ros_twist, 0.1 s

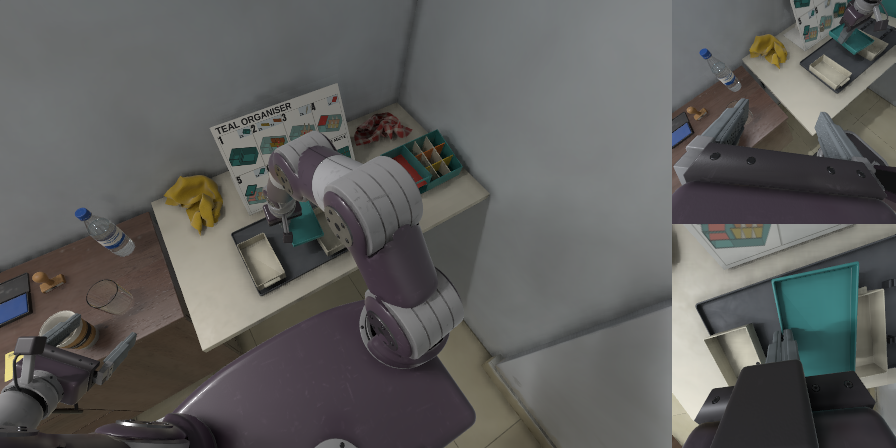R 516 -151 91, 25 -2 -97, -11 -99 -1, 2. L 334 275 304, 66 -42 -63, -69 -67 -27, 94. Base. Head -30 59. Camera 0 -31 923, 44 -26 -86, -50 -87 0

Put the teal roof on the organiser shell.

right_twist: {linear: {x: 0.002, y: -0.242, z: 0.048}, angular: {x: -0.07, y: -0.20, z: 0.05}}
right_gripper: {position: 0.000}
left_twist: {linear: {x: 0.001, y: -0.007, z: 0.001}, angular: {x: 0.00, y: 0.00, z: 0.00}}
left_gripper: {position: 0.094}
cmd_vel: {linear: {x: 0.000, y: 0.000}, angular: {z: 0.00}}
head: {pan: 0.00, tilt: 0.00}
